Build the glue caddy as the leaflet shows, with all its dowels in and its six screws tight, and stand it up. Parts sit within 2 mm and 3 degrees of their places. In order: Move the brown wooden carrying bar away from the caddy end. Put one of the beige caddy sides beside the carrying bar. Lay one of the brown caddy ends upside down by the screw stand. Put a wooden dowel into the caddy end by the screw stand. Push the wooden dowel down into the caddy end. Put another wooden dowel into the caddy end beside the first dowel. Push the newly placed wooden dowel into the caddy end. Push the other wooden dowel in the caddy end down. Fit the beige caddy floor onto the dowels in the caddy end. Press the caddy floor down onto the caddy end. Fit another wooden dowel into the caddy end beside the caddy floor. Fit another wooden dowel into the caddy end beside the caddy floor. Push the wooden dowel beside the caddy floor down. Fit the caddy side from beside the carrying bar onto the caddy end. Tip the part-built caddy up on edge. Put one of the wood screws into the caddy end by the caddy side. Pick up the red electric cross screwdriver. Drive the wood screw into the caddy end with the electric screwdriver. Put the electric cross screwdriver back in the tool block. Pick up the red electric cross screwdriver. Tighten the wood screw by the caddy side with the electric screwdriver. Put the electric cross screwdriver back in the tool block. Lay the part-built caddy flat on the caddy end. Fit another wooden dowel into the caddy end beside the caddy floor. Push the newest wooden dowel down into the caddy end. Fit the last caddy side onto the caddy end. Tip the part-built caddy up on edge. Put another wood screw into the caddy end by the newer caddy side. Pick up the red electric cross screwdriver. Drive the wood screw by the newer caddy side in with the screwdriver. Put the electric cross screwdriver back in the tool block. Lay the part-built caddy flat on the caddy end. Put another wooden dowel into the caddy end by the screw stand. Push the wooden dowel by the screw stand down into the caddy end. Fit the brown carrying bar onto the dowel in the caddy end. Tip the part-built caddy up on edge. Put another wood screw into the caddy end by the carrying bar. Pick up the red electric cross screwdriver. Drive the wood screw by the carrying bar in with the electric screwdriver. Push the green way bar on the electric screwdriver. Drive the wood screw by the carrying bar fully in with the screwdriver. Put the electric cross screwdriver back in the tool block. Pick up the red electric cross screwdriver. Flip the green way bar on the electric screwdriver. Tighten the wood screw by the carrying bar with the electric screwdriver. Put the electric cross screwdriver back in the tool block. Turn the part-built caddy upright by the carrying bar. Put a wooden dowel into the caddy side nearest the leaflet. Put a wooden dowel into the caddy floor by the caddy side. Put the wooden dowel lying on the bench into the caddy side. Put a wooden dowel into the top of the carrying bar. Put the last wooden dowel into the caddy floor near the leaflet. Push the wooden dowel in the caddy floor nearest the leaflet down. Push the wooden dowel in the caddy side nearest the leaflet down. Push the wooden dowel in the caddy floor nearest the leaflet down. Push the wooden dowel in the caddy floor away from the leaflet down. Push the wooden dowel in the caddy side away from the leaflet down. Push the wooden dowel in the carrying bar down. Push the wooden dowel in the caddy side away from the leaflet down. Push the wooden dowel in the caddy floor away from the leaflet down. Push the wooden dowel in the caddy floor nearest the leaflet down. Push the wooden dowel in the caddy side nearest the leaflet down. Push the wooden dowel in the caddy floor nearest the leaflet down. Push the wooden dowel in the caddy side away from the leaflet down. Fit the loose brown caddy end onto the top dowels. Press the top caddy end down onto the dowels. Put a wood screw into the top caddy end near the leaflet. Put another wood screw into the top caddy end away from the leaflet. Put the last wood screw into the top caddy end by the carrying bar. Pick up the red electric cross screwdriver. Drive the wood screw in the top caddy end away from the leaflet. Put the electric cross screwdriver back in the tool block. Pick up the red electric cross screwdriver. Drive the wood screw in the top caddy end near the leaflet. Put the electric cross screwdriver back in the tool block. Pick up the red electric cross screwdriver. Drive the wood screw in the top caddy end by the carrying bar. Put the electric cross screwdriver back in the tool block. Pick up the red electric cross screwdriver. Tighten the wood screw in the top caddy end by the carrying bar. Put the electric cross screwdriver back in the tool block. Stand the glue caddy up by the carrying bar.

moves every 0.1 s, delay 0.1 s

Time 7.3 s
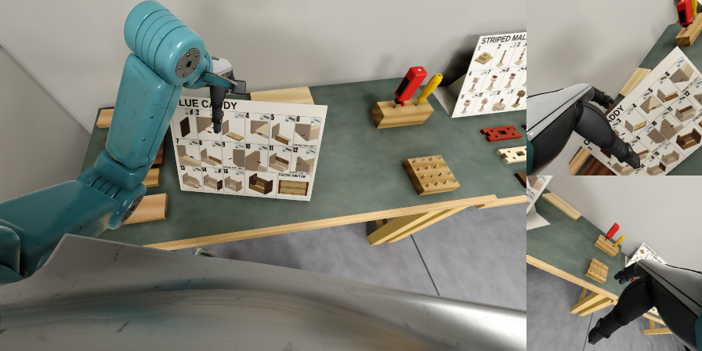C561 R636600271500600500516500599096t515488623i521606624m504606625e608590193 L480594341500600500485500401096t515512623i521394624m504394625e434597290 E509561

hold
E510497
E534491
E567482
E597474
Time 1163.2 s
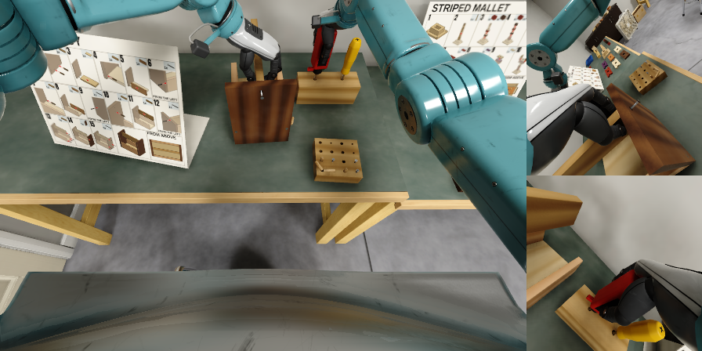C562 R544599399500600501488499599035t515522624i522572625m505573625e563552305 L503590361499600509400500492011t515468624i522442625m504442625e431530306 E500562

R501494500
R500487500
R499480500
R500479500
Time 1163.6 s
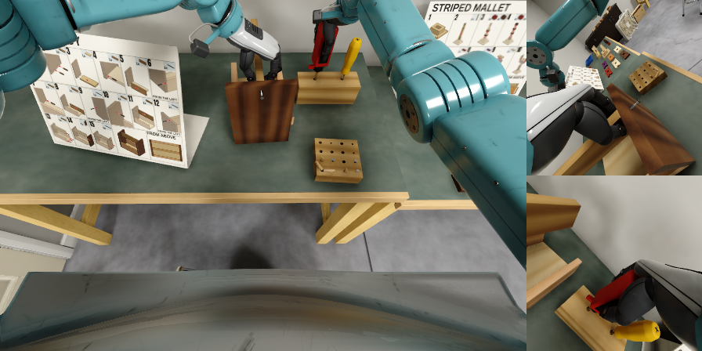C562 R544594399500600500488500599035t515522624i522572625m505573625e563550304 L502589360499600509400500492011t515468624i522442625m504442625e430529306 E500562

R500477501
R499477501
R499478500
R500479500t504535488
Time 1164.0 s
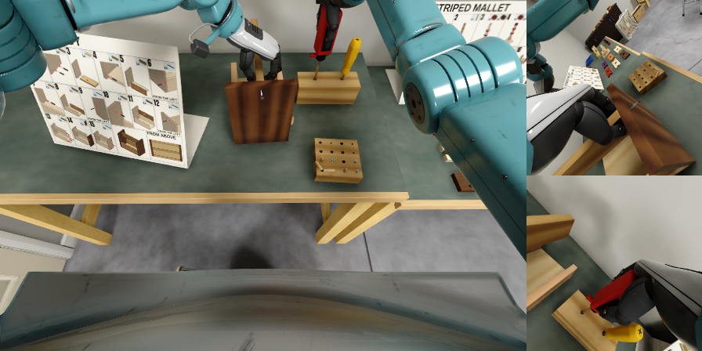C562 R544587400500600500488500599035t515522624i522572625m505573625e564548306 L502590361499600509400500492011t515468624i522442625m504442625e431530306 E500562

R500479500
R499482500
R499486500
R499490500
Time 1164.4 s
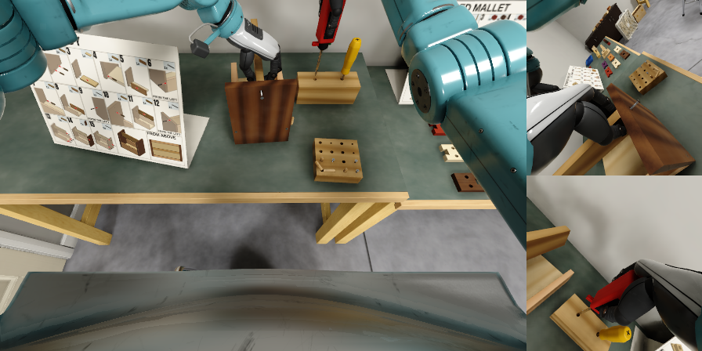C562 R544579400500600500488500599035t515522624i522572625m505573625e563543307 L502590361499600509400500492011t515468624i522442625m504442625e431530306 E500562

R500493500
R500496500
hold
hold
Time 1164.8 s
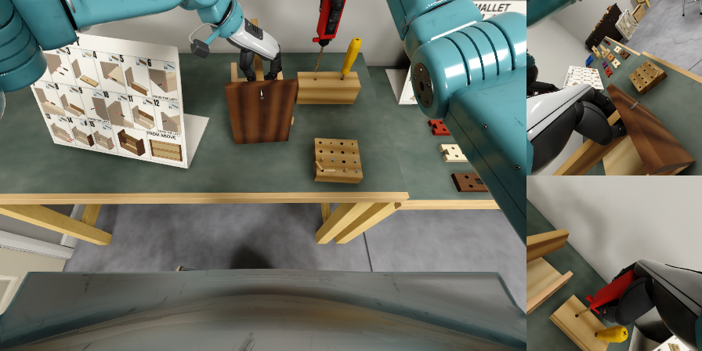C562 R544577400500600500488500599035t515522624i522572625m505573625e563542307 L502590361499600509400500492011t515468624i522442625m504442625e431530306 E500562

hold
R499499492500499499500
R499498484501498498500t505535487
R499498475501497497500
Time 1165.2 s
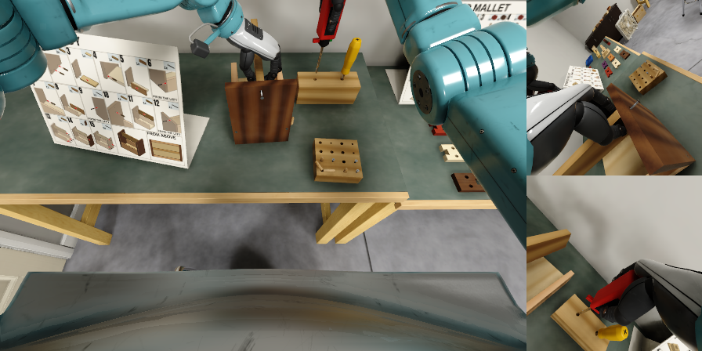C562 R544577396502600501487499599035t516522624i522572625m505573625e566548306 L503590361499600509400500492011t515468624i522442625m504442625e431530306 E500562

R498496469502496496500
R498496466502495496500
R499496467501495496500e523520489
R498497467501495495500e525513491
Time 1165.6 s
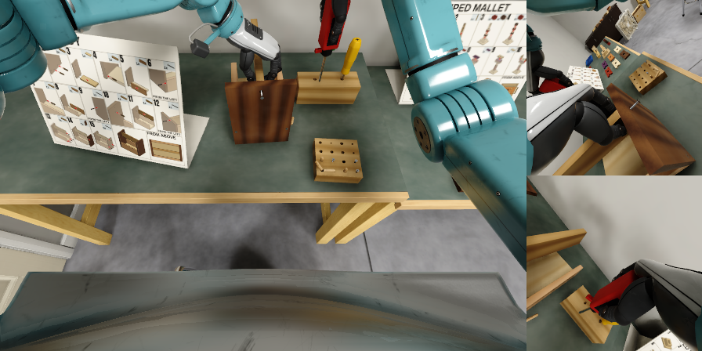C562 R543575383507600505480497598035t517522624i522572625m505573625e575561301 L502590361499600509400500492011t515468624i522442625m504442625e431530306 E500562

R498498467501495495500e521513490
R497497466501495496500e516513490
R498496466501495496500
R499497466501496495500
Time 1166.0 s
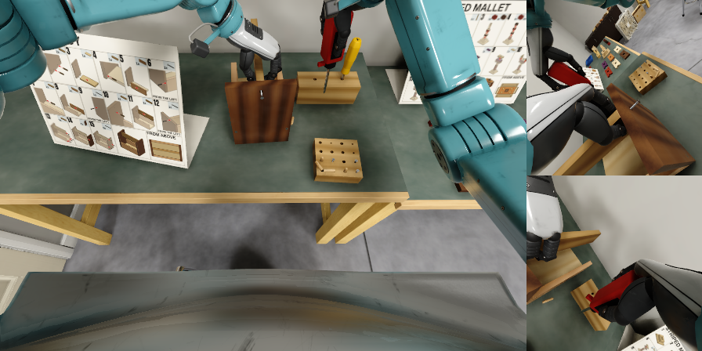C562 R542573370513599508474496596035t517522624i522572625m505573625e580564297 L502589360499600509400500492011t515468624i522442625m504442625e430529306 E500562

R499497467501496495500
R497497472501496496500
R497497478500497497500
R498497485500498498500
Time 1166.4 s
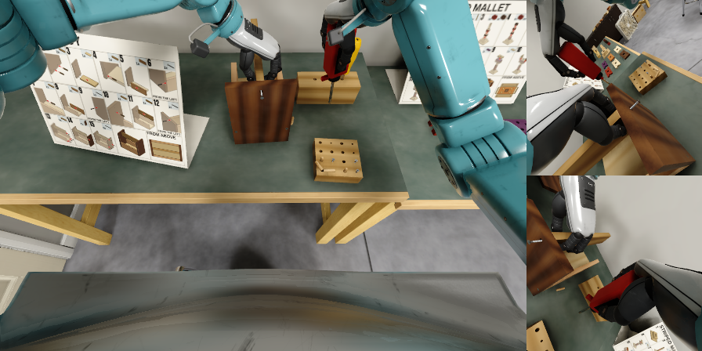C562 R541572357519598512468495595035t517522624i522572625m505573625e584569293 L502589360499600509400500492011t515468624i522442625m504442625e430529306 E500562

R499497490500498499500
R499498495
hold
hold
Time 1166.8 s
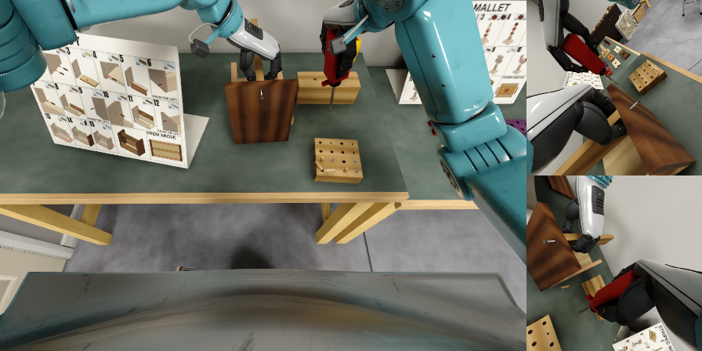C562 R541572354520597512466495594035t517522624i522572625m505572625e585570292 L502589360499600509400500492011t515468624i522442625m504442625e430529306 E500562

hold
R499499501 L499500501t506455474m501519490
R496499503 L496500502 B499500497
R493499505500499500500 L493500504500499500500 B497500494
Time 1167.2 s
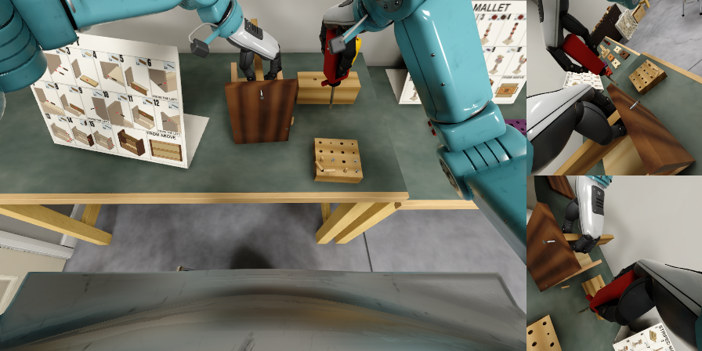C562 R540572354520597512466495594035t517522624i522572625m505572625e585570292 L502589360499600508400500493011t515468624i522442625m503442625e430529306 E500562

R490499507500498500500 L489500506500497500500 B495499491
R487499509500497500500 L486500507501497500500 B494499488
R485499511500497500500 L483500508501497500500 B492499485
R482499513500496500500 L481500509500496500500 B491499483
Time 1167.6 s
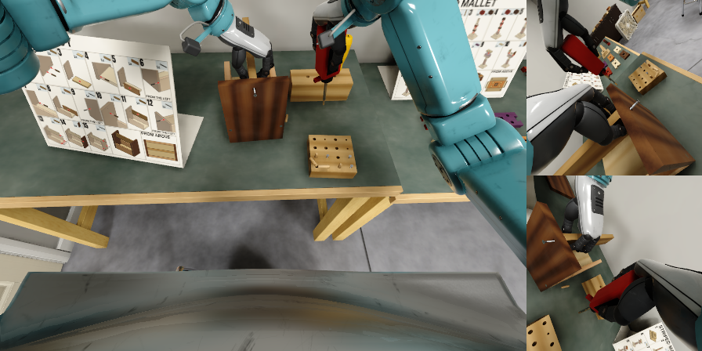C562 R534576360520597512463496593035t517522624i522572625m505572625e579572296 L494593365499600509400500490011t515469624i522442625m502442625e425534308 E500562

R480499513501496500500 L479500510500496500500 B490499481
R478499514501496500500 L478500510500496500500 B490499480
R477498515500496500500 L477500510500495500500 B489499479
R476499515500496500500 L476500510500495500500 B488499478
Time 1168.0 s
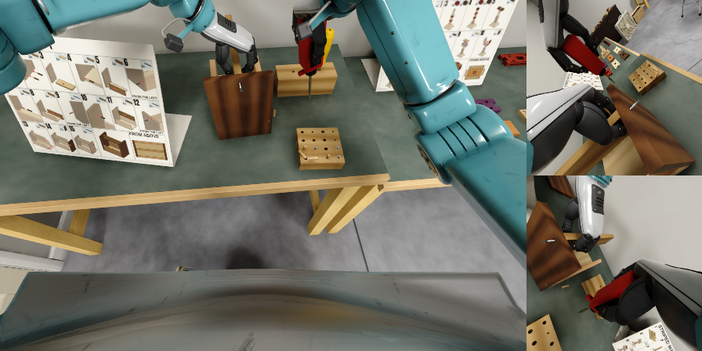C562 R525575365519597513459496591035t517522624i522572625m505572625e571568297 L485593368499600508401500485011t515469624i522443625m502443624e420535307 E500562

R476499514501495501500 L476500509500495500500e490497497 B488499478
R476499514501495501500 L477500508500495500500 B489499479
R477499513500496500500 L478500508500496500500 B490499479
R478499512500496500500 L479500507500496500500 B490499480
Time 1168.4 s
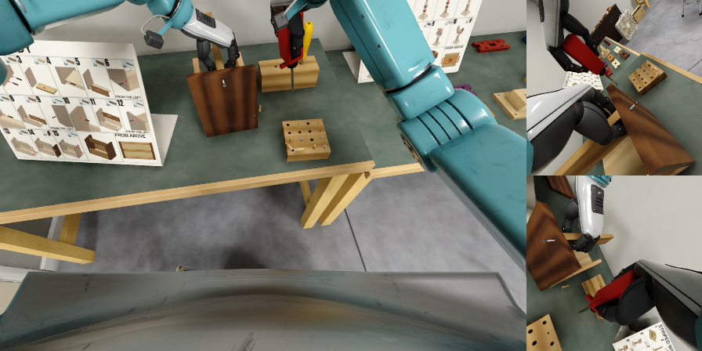C562 R508576369518597515452496588035t517522624i522572625m505572625e559566300 L469593369498600508403500477011t515469624i522443625m502443624e410534302 E500562

R480499510501496500500t502535488i498475492 L481500506500496500500 B491499482
R482499509501497500500 L483500505500497500500 B492499485
R484499508500497500500 L486500504500497500500 B493499487
R487499506 L489500503 B494499489
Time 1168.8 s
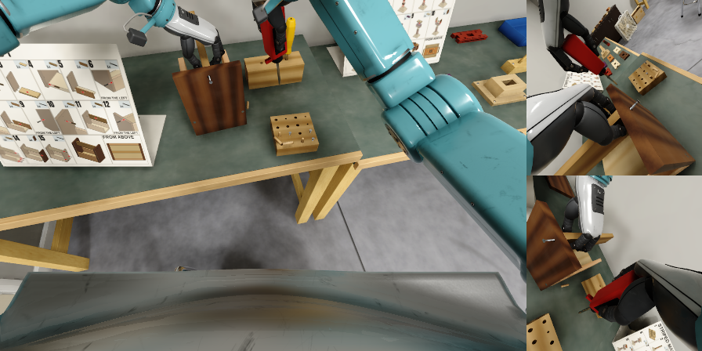C562 R507576378518597516447496585035t517522624i521572625m505572625e559561305 L468593376498600508404500472011t515469624i522443625m502443624e414535305 E500562

R492499504500499501500 L493500502501499500500 B496499492
R495499502 L497500501500499500500 B498500495
L500500501
hold
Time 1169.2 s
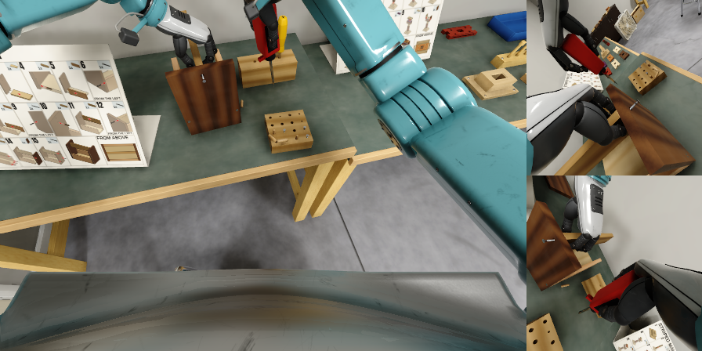C562 R503576380516597516446495584035t517522624i521572625m505572625e556560307 L463593377497600508405500470011t515469624i522443625m501443624e412535305 E500562

hold
L500500500
R500499497501498498500t502537487m500487496
R500500493503495496500 Lt505455474m504519489
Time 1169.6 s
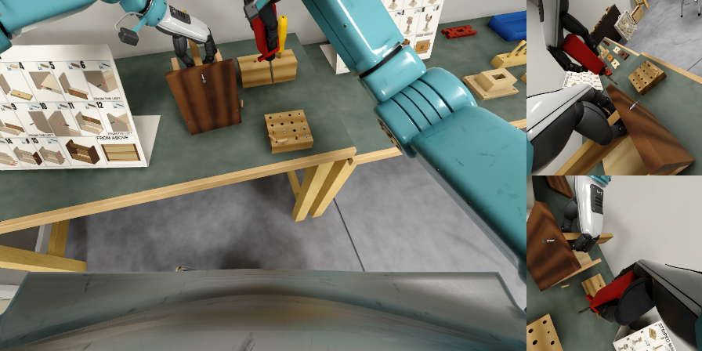C562 R503576380517597516446495584035t517522624i521572625m505572625e556560307 L463593377497600508405500470011t515469624i522442625m501443625e412535305 E500562

R501500488505492494500
R502501486506490492500
R501501485507490492500
R501501486506490491500
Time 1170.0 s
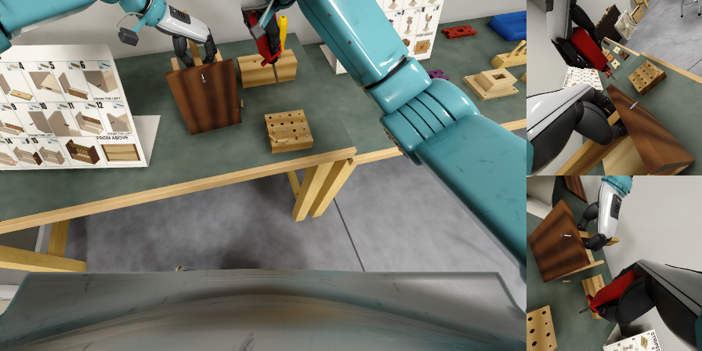C562 R504576375523594526435495576035t516522624i521572625m505572625e559563306 L463593377497600508405500470011t515469624i522442625m502443625e412535304 E500562

R501501486506489491500
R501501485506489491500
R502501484507490492500
R502500485507490492500
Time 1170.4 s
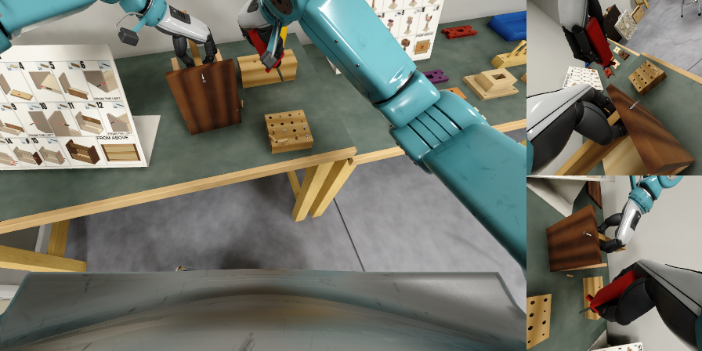C562 R505577368530586542422497563035t516522624i521572625m505572625e566567304 L463593377497600508405500470011t515469624i522442625m502443625e412535304 E500562

R501501485506489491500
R500502485506489491500
R501502485506490491500
R503501485506490491500
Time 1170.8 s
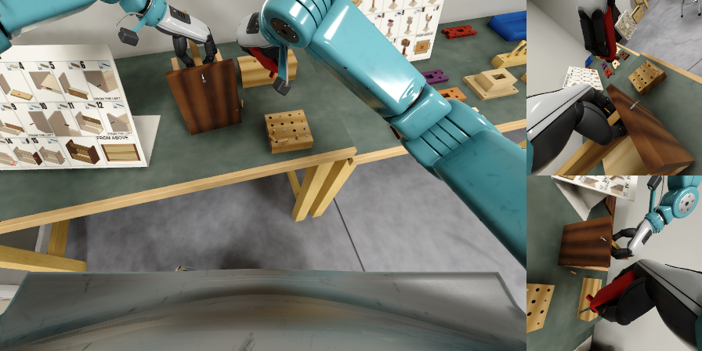C562 R506577362534577555413502550035t516522624i521572625m505572625e571569302 L463593377497600508405500470011t515469624i522442625m502443625e412535304 E500562

R503501485506489492500
R503501485506489492500
R503501486507490491500
R503502486507490491500
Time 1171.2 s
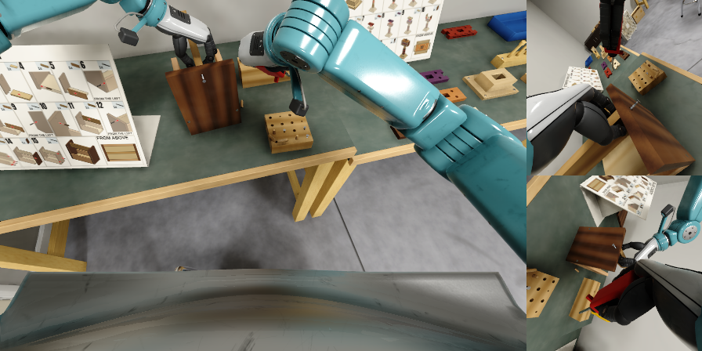C562 R507577357533566568407510536035t516522624i521572625m505572625e577570301 L463593377497600508405500470011t515469624i522442625m502443625e412535304 E500562

R503502485506489492500
R503501484506489492500
R503501484506490491500
R504502485507490491500t502537486i499474492
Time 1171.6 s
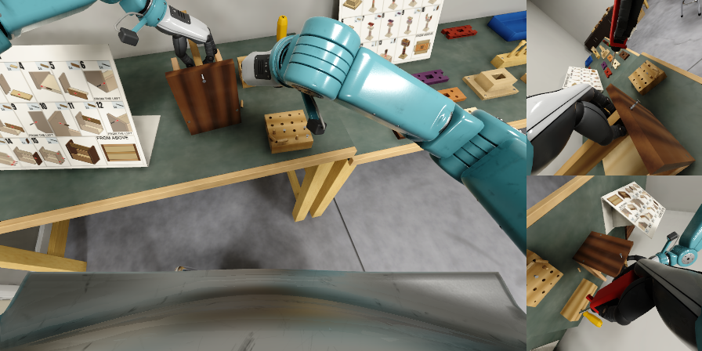C562 R508578351529556577404518523035t516522624i521572625m505572625e581570299 L463593377497600508405500470011t515469624i522442625m502443625e412535304 E500562

R504502485507490491500
R503502485506489491500
R503501486506489492500
R503501486506490492500
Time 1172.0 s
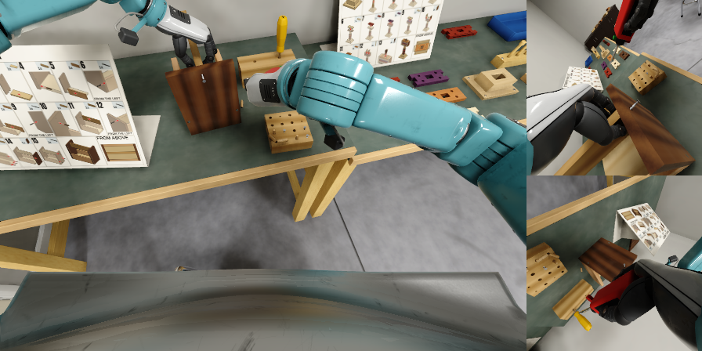C562 R509578344522543588405530509035t516522624i522572625m505573625e589570297 L463593377497600508405500470011t515469624i522442625m502443625e412535304 E500562

R501503486507490491500
R498504488507489491500
R495505490506489491500
R493506491506490491500
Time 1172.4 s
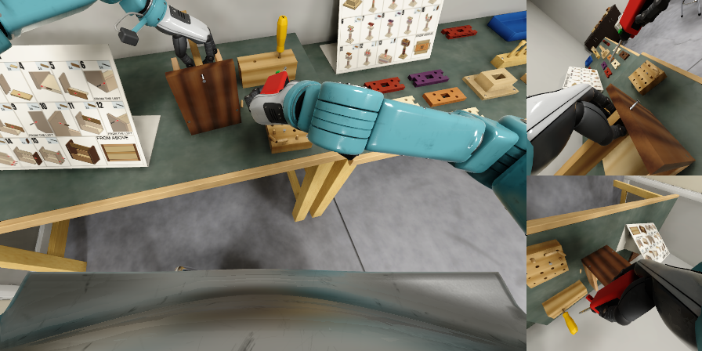C562 R509579340513533594409540499035t516522624i522572625m505573625e592569296 L463593377497600508405500470011t515469624i522442625m502443625e412535304 E500562

R491506491506490492500
R491506491507489492500
R491505491507489491500 Li498526486m503520488
R491505491506489491500
